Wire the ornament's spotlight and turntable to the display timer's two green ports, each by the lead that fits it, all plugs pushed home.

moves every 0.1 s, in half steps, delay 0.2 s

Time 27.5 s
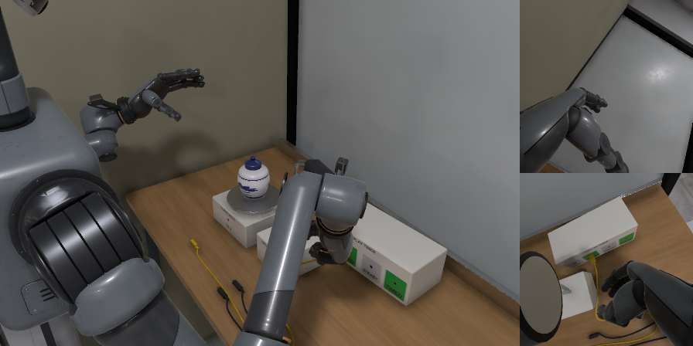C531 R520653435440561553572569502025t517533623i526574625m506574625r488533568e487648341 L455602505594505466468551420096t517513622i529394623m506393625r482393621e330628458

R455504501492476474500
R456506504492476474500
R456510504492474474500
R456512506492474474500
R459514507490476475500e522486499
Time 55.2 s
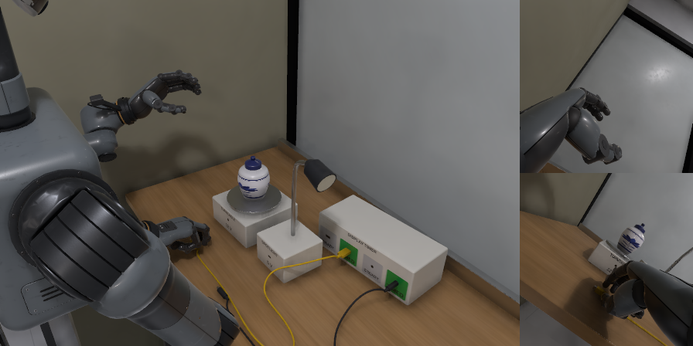C531 R453689475526593524577465553015t520553618i527585625m506585624r488533568e475650377 L455603505594505466468551420057t517490624i527417625m506416625r484416621e329628458

Ri499490501m500491501
Ri499494502m500493503
Ri499494502m500493502
Ri499493501m500492501
Ri499490500m500490500
Ri499489499m500490500
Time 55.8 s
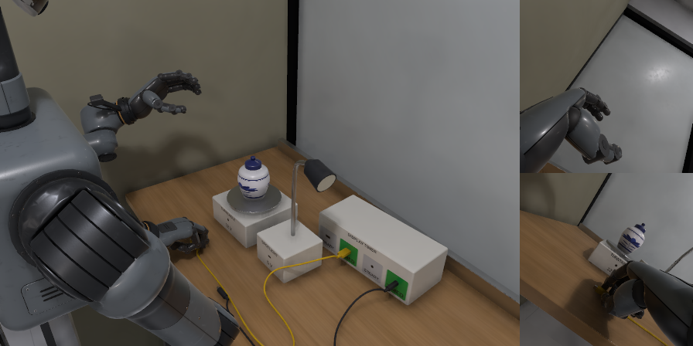C531 R453690475526593524577465553008t520553618i526578626m506577627r488533568e475650377 L455603505594505466468551420057t517490624i527417625m506416625r484416621e329628458

Ri499489499m500490499
Rt500503499i499488498m500489498
Rt501506497i499487497
Rt502509496i499487497
Rt502511494
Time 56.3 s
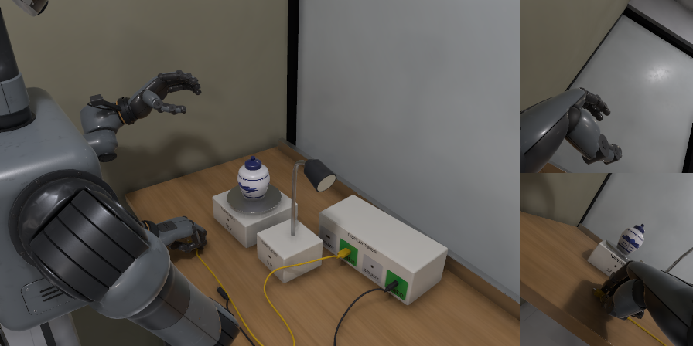C531 R453689475527593524577464553002t520550619i525568627m506570627r488533568e475650377 L455603505594505465468551420057t517490624i527417625m506416625r484416621e329628458

R501502498t503514492
R501488498e507496505
R501468498e509494505
R504446499506504508500t500503499e510496497
R511436498509508516500t501504499e510500489
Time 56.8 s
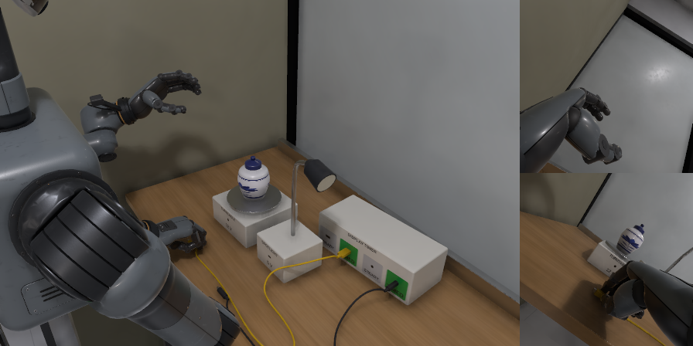C531 R453689474527593524577464553000t520551618i525568627m506568627r488533568e476649377 L455603505594505466468551420057t517490624i527417625m506416625r484416621e329628458

R517436493514512522500t501506498e508504482
R520440492514514526500t502511495m500493498e506506477
R522450491514516528500t502515492m500492498e502508475
R521458488513516530500t502518490e498508476
R521460488513516530500
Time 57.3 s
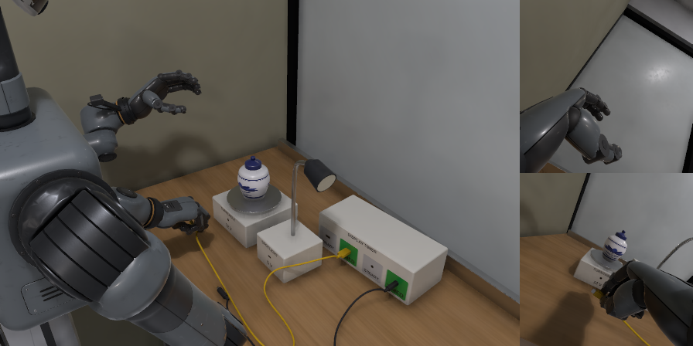C531 R456672474514594531586473544001t520549620i525567627m506566627r488533568e478650374 L455603505594505466468551420057t517490624i527417625m506416625r484416621e329628458

R521462488510516531500
R522466486510516531500
R520466486511516529500
R518470485509516530500
R516472484506516532500
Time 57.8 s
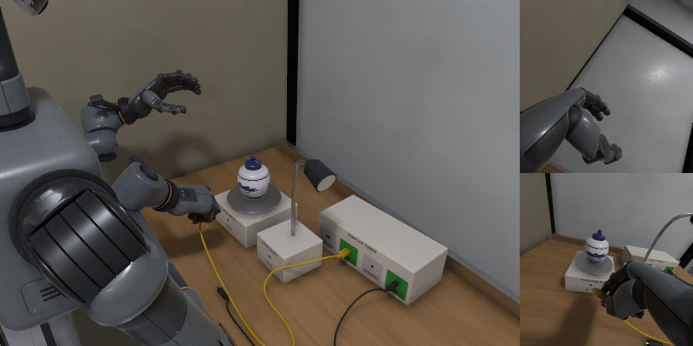C531 R460662471494591541595494529000t519551619i525568627m506567628r488533568e476652367 L455603505594505465468551420057t517490624i527417625m506416625r484416621e329628458

R514474484506514532500
R514478484506514532500e479508486
R516480484504516531500e487504489
R517482482504516531500e505500491
R515488482502516532500e523496489
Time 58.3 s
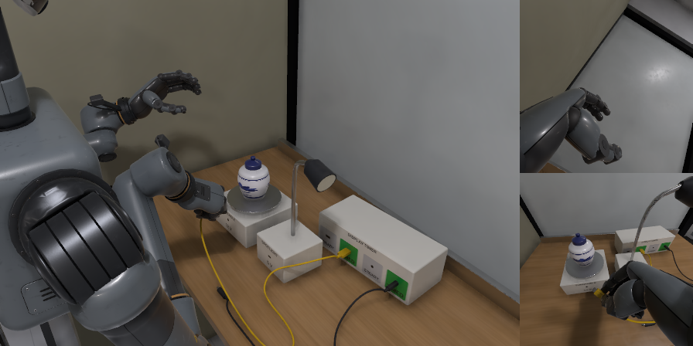C531 R465653466472581551596524514000t519551618i525568627m506567628r488533568e470655362 L455603505594505465468551420057t517490624i527417625m506416625r484416621e329628458

R514490484502516532500e529494489
R513492486502516532500e530492487
R513496486500516532500e524494487
R513498487498516531500e501500490
R511502487498516531500e496502488
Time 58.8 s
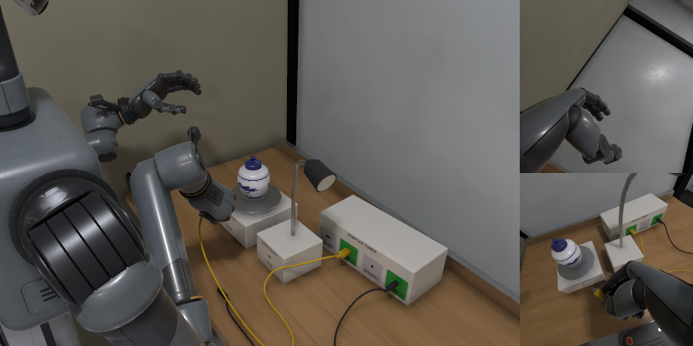C531 R468649462457568559585553501000t519551618i525568627m506567628r488533568e474654359 L455603505594505466468551420057t517490624i527417625m506416625r484416621e329628458

R511506487496518530500e499500485
R511512487495518532500e487504487
R513516487495518532500e482508485
R513518487494520530500e496504482
R513522487495520528500e493502483
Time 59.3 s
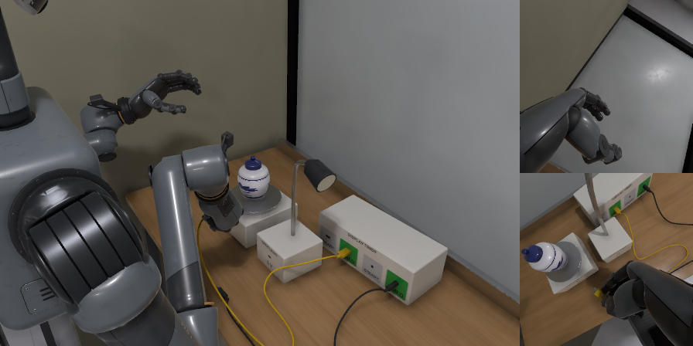C531 R471650459449555566564576487000t519551618i525568627m506567628r488533568e473655355 L455603505594505465468551420057t517490624i527417625m506416625r484416621e329628458

R515526488493520527500e479506486
R517530489492520529500e472508490
R519534488491522526500e484504484
R525542488490524524500e502500477
R536548487490524524500e498500480
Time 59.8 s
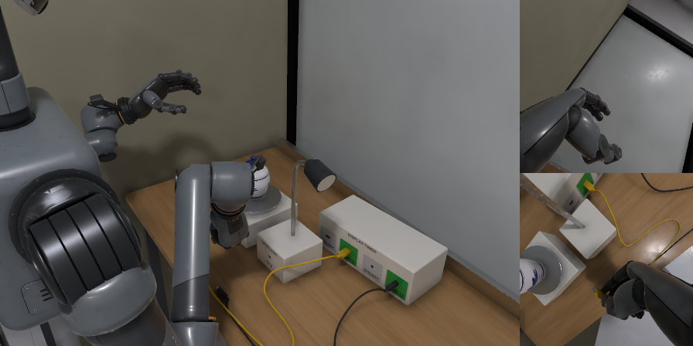C531 R475656456448544573536589473000t519551618i525568627m506567628r488533568e469656351 L455603505594505465468551420057t517490624i527417625m506416625r484416621e329628458

R547554487491520520500e492502487
R549554485491516514500e495502490
R546548488495512509500e499500491
R541536491498508506500e503498492
R532526492501504504500
